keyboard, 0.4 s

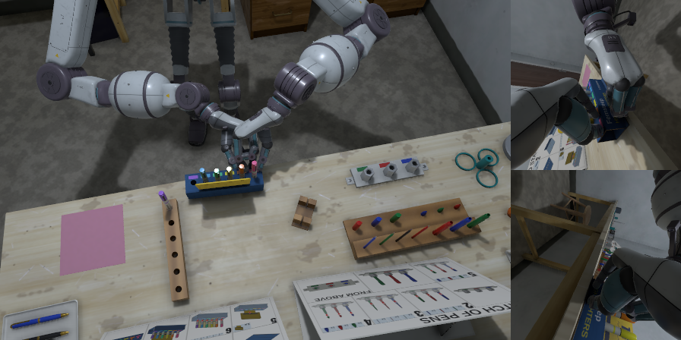R -28 965 488, 16 34 -93, 99 -3 16, 8, tips 22 38 153, 24 78 155, 8 54 93. L -2 913 461, 4 75 -65, 99 4 12, 6, tips 21 -40 152, 24 -78 154, 9 -54 93. Base. Camera 987, 1 90 44, 100 -1 0

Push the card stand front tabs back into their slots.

R> s4 L> w3 z3 thumb 0 1 1 index 0 -1 1
